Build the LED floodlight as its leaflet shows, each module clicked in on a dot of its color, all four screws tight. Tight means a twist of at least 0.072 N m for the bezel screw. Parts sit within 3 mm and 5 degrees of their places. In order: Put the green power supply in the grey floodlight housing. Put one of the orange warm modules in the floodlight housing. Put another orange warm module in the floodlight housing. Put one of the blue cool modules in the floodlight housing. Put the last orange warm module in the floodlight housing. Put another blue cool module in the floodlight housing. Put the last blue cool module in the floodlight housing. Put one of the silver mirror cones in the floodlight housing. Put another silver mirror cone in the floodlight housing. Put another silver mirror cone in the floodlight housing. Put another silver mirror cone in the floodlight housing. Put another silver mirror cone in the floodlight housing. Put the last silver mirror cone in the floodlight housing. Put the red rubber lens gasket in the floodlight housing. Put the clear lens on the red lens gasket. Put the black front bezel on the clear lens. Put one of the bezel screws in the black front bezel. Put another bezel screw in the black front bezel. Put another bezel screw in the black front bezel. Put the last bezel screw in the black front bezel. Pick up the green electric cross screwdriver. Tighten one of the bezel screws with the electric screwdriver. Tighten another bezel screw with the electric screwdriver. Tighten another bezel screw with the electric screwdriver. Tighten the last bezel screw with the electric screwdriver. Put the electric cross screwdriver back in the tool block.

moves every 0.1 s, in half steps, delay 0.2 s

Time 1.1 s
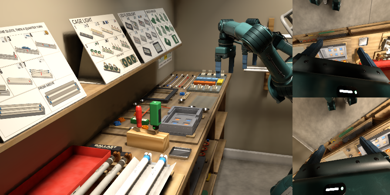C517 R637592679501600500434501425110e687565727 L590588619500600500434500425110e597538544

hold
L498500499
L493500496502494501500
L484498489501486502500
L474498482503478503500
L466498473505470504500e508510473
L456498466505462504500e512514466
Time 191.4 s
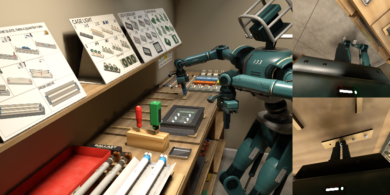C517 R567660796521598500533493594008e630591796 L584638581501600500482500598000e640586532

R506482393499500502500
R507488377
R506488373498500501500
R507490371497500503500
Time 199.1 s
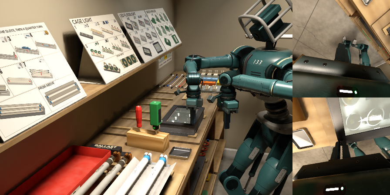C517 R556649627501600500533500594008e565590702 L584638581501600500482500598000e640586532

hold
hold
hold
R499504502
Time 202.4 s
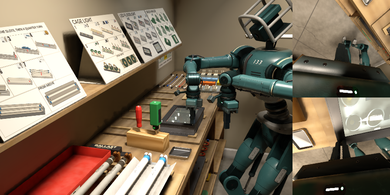C517 R555649628500600499533500594008e565590703 L584638581501600500482500598000e640586532

R504506499
R505506497
R503504497500500500500
R501504498
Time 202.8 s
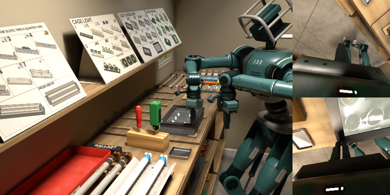C517 R556650628500600500533500594008e565590703 L584638581501600500482500598000e640586532

hold
R498506499
hold
R500506500
hold
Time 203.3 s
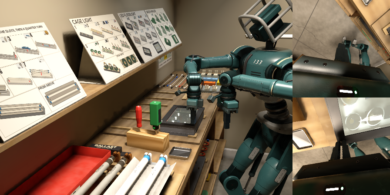C517 R556650628500600500533500594008e565590703 L584638581501600500482500598000e640586532

R499506502
hold
hold
R498504499
R496504499
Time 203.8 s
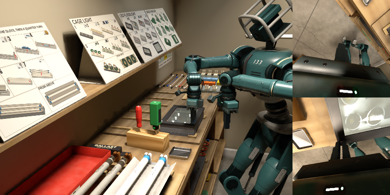C517 R556650628500600499533501594008e565590703 L584638581501600500482500598000e640586532

R494506498
R493506496
R492504498
hold
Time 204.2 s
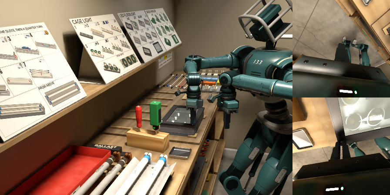C517 R556650627500600500533500594008e565590703 L584638581501600500482500598000e640586532

R496506501
R495506503
R495504503
R495504503
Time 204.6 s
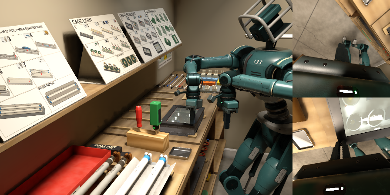C517 R555650627500600500533500594008e565590702 L584638581501600500482500598000e640586532

R496506505
R498504508
hold
R500506506
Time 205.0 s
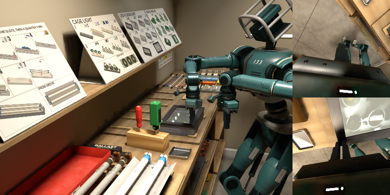C517 R555650628500600499533501594008e565591703 L584638581501600500482500598000e640586532

R503506505
R505504504
R502504501
R500506500
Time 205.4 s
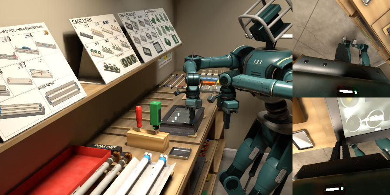C517 R555650628500600499533501594008e564590704 L584638581501600500482500598000e640586532

hold
R499506502
R499504502
R500504500
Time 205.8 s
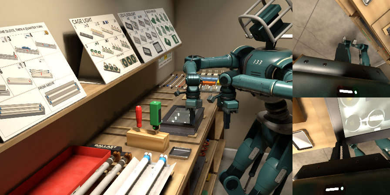C517 R555650628500600499533500594008e564591703 L584638581501600500482500598000e640586532

R500504500
R500504500
R500504500
hold
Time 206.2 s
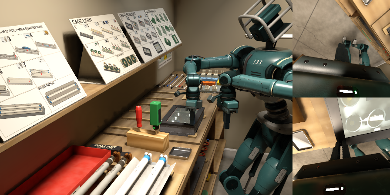C517 R555651628500600500533500594008e565591703 L584638581501600500482500598000e640586532

R499504502
R500504500
hold
R500504500
